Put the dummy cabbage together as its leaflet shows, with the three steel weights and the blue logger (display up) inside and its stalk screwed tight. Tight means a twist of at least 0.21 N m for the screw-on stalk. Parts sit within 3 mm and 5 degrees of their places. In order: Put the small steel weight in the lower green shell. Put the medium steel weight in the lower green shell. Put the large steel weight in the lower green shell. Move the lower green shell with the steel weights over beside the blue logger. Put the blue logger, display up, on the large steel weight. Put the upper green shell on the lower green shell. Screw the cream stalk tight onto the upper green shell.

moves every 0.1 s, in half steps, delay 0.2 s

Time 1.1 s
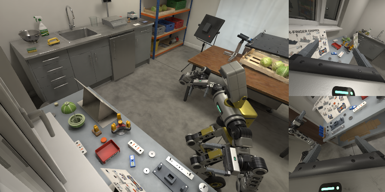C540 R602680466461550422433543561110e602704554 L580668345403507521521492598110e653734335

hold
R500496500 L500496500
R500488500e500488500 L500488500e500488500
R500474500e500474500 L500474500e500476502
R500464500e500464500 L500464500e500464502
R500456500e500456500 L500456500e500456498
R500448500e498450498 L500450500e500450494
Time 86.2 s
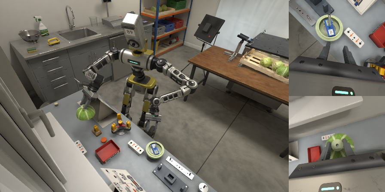C540 R405690438451575456433500574037e396672521 L522727421491582443401500516041e592669481

hold
B500500503
B500500510
B500500521
R502500499 B500500532
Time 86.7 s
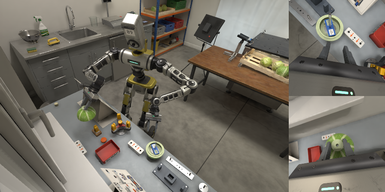C540 R406690437452576455432500573037e397672520 L524727421492582443401500514041e593669482

B500500542
R502500499 L503500501 B500500551
B500500559
R502498499 B500500566
R502498500 B500500571
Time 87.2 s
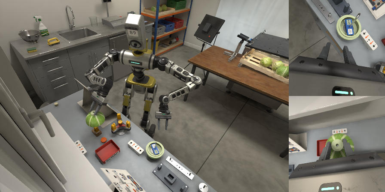C540 R427690425459576449422500563037e404672508 L546727427500582442400500499041e603669495

L502500500 B500500574
B500500576
B500500577
B500500576
B500500573
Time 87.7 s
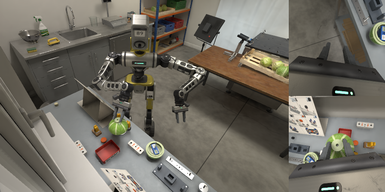C540 R475690411477576439407500536037e429672481 L587727450518582445405500469041e622669535

B500500569
B500500563
B500500556
L498500499 B500500548
B500500539
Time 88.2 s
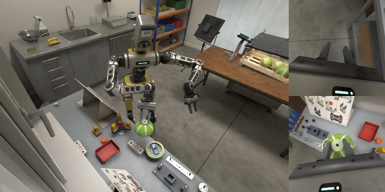C540 R515690411493575435401500511037e454672467 L614727477531582452416500446041e626669568

R498500499 B500500528
B500500517
R496500500 L499500497 B500500507
hold
hold
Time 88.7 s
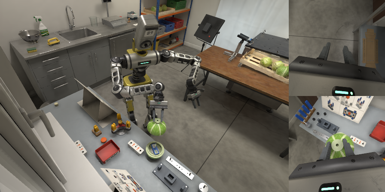C540 R530690414499575434400500501037e463672463 L622727488536582455422500438041e625669580

hold
hold
R501514503e494500499
R502530505e488494497
R501540507e486500498
R501544507e487502499
